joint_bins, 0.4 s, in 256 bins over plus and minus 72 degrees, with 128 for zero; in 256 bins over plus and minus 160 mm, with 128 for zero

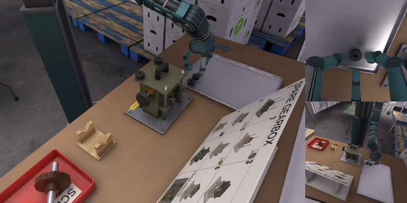R joints 41 20 56 41 -63 100, 444 -232 55, 0 0 -100, -91 -40 0, 42, tips 0 -29 152, 25 15 153, -26 15 153. Torso joints 817. Base. Camera 120 -893 571, 14 69 -70, 98 -19 1

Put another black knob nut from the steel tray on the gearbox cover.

128 130 123 129 128 123 73 128 128 128 128 128 128 128 128 128 128 128 128 128
